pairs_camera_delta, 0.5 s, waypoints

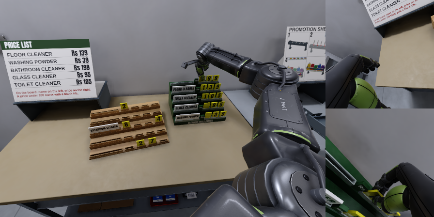R 235 -188 790, 38 63 67, -13 -69 72, 3, tips 14 38 125, 24 56 126, 6 56 125, -10 43 56, -22 42 51. L -474 114 227, 0 77 64, 59 52 -62, 96, tips 15 12 123, 21 -106 124, 4 -106 125, -13 -107 122, -28 -104 102. Base. Head -36 40. Camera 569, 0 -76 -64

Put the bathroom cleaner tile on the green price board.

R: position x=-38 y=-7 z=-34 grip=+13 thumb thumb_x=+1 thumb_y=-7 thumb_z=-1 index index_x=+0 index_y=+7 index_z=-1 middle middle_x=+0 middle_y=+7 middle_z=-1 ring ring_x=+0 ring_y=-3 ring_z=+8 little little_x=+0 little_y=-2 little_z=+6 | L: position x=+0 y=+0 z=+0 | base forward=+0 left=+0 turn_left=+0.0
